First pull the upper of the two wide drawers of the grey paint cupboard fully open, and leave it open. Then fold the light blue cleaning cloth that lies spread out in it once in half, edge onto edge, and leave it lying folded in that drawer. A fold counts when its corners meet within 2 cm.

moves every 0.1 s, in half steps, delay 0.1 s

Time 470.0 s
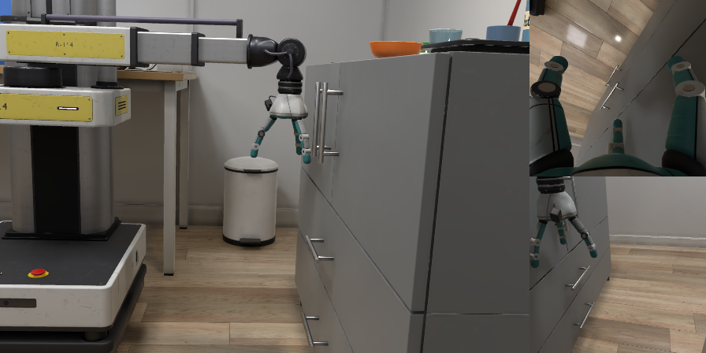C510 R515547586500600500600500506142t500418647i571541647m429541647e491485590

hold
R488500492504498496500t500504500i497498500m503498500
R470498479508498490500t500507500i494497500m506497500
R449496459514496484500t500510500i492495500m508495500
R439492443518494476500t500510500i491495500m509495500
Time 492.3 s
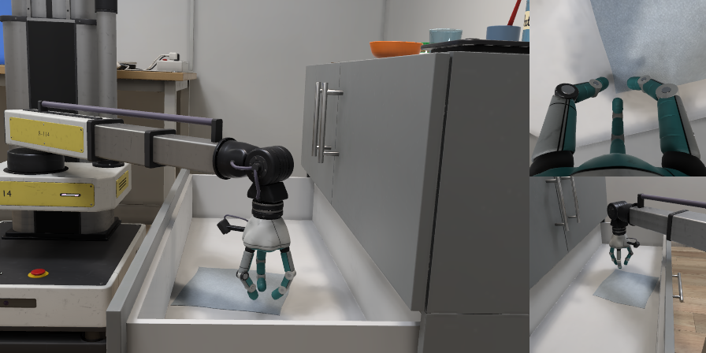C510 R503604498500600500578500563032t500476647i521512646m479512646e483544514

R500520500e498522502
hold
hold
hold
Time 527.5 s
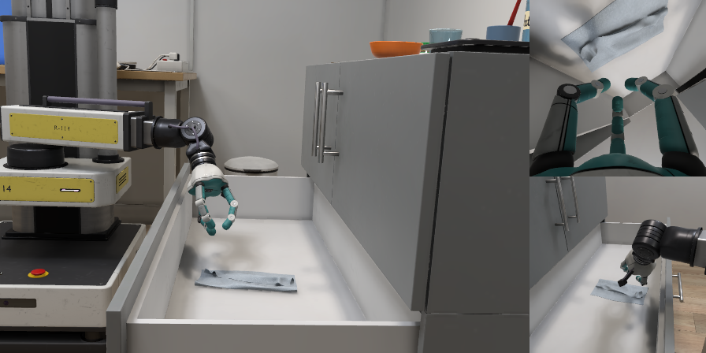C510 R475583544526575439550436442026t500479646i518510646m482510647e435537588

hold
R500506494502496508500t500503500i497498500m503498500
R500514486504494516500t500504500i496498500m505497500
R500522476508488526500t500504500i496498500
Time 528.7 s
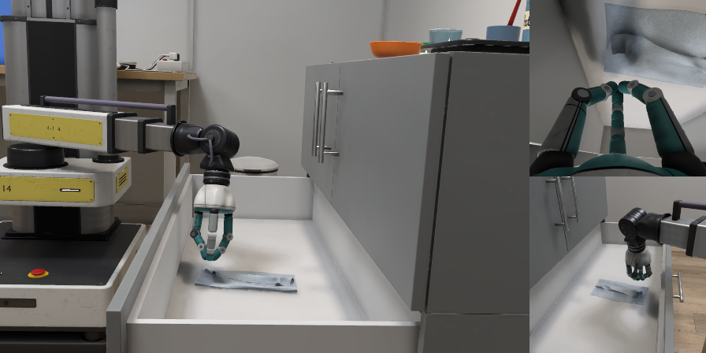C510 R473596530494596473593496464000t500492648i508504647m493504648e455537558

R500506486516482512500t500505497i494497497m507496496
R500502492508490506500t500506498i494496497m507495496
Rt500506498
Rt500505498i494497497
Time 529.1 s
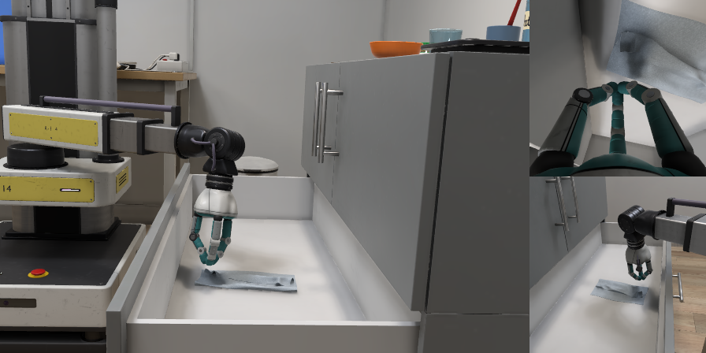C510 R473597528490597480596504472000t500493647i507504647m494504648e457537553

Rm507496496
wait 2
R500504500
R500518500e500518498
R500536500e500534498
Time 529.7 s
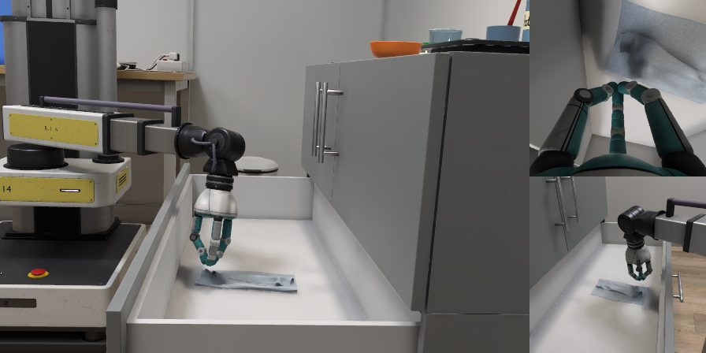C510 R473598528491597480596503472000t500493647i507504647m494504648e457538553

R500548500e500546498
R500548500e500548500
R500538500m506497496e500538500
R500522500i495497497e500522500
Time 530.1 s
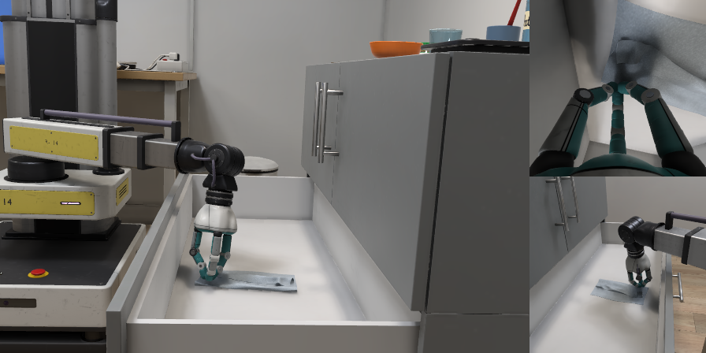C510 R473607528491597480596503472000t500493647i507504647m494504648e457548553

hold
Rt500510494i488493492m514492491
Rt500518489i477487483m524486482
Rt500525483i470483474m531482473
Rm531481473
R498500510500504500500
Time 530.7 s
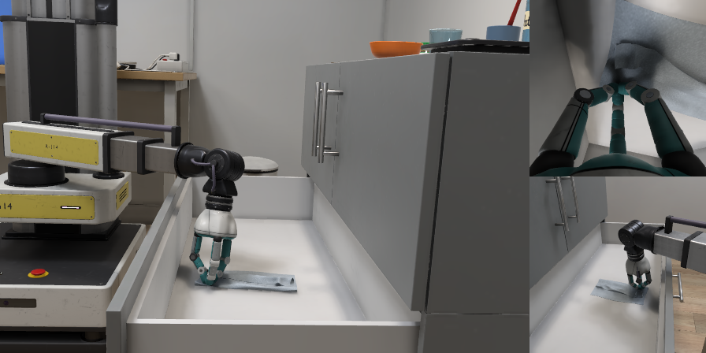C510 R473608528491597480596503472000t500495646i506503646m495503647e457548553

R494500522500508498500
R493498532500508498500
R493498534
R493500534500502500500
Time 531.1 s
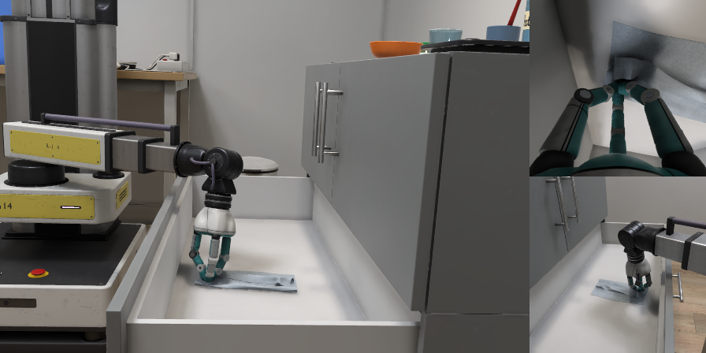C510 R472608534490597480595503468000t500494646i506503646m495503647e456548558

R493502534
R495500534
R495500532
R493500534
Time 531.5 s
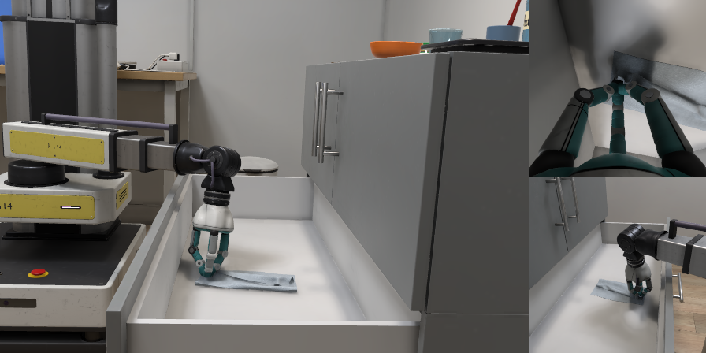C510 R471608541490597480594503467000t500494646i506503646m495503647e454548564

R493500534
R493500534
R493500532
R494504522508500496500
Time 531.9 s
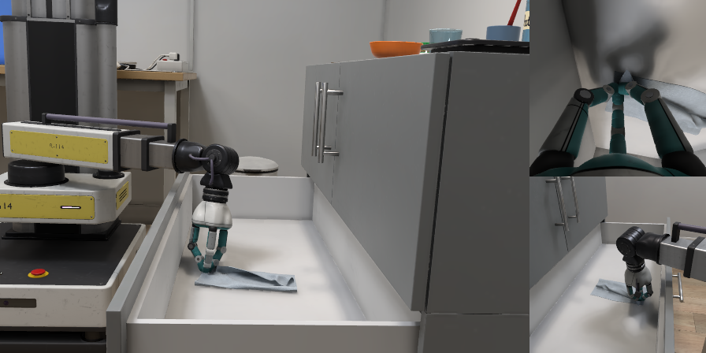C510 R469608548490597480594503467000t500494646i506503646m495503647e452548570

R498508508520500490500
R500506500518500490500
hold
R504494504482500508500
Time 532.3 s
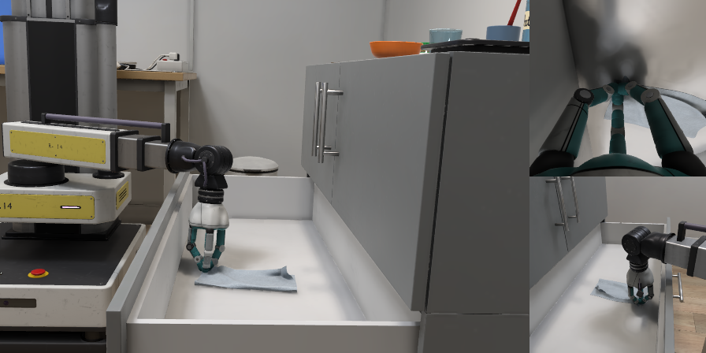C510 R469609549496599489595500467000t500494646i505503646m495503647e449548566

R510478510454500521500
R520464506442498517500
R532460495448498503500
R542468481462496487500
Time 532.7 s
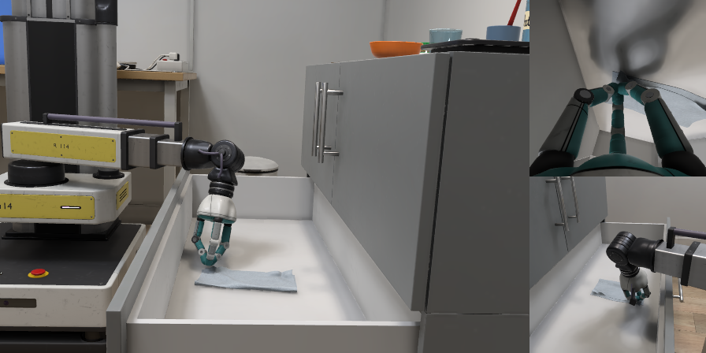C510 R473603549487589457595498468000t500494646i505503646m495503647e456548582

R551478469476492472500
R559490459489490464500m530482473
R567496453501488458500
R571498449509486456500t500520487i476486480m526485478
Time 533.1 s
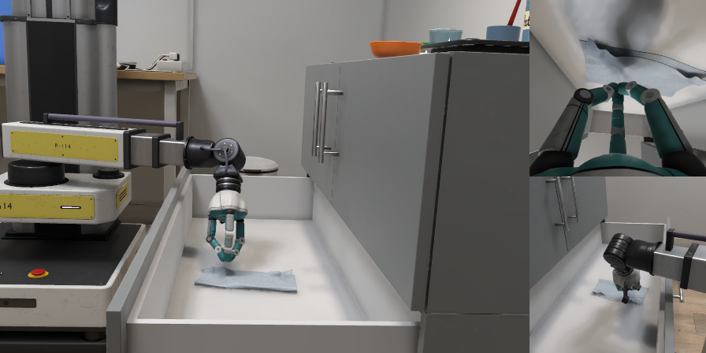C510 R485601541510585448593473475000t500494646i505503646m495503647e455548580

R571498449515486458500t500514491i483490487m519489486
R569502449523488466500t500507496i491494494m511494493
R565506451530490473500t500502498i498497498m505498497
R545504467522492484500t500502498m505498497
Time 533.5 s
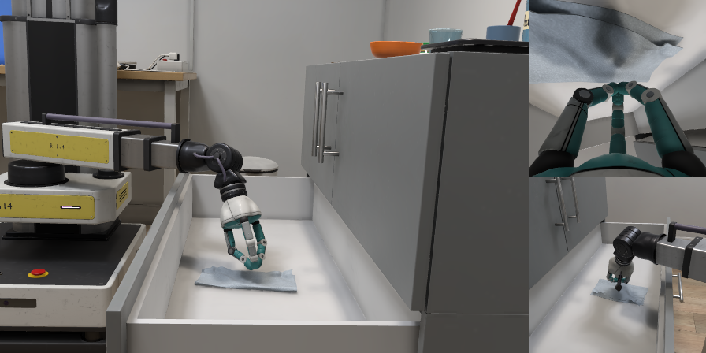C510 R500601531535586463586455476000t500493647i507503647m495504647e456548564

R520500486510496492500m505498497
hold
R500500500
hold
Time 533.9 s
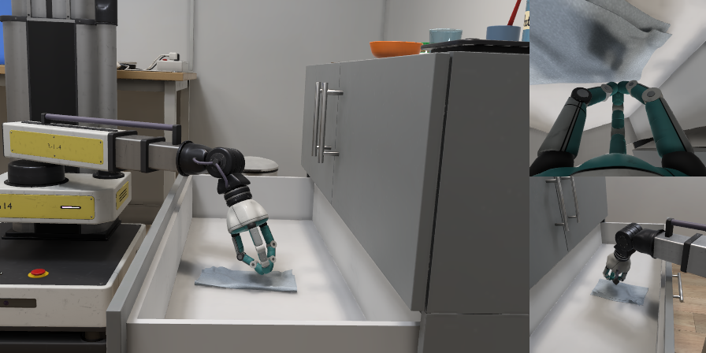C510 R503601529539586467585452476000t500492646i507503646m494504647e457548560

hold
R514506504514496498500
R532514509526494500500
R546520517526496510500
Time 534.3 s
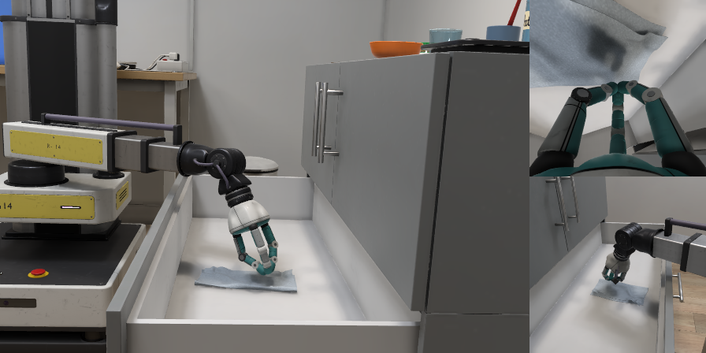C510 R506603530540588476585454473000t500492646i507503646m494504647e459548556

R550524527520498522500
R545524533517500530500
R535520535515500530500
R523512536510500518500
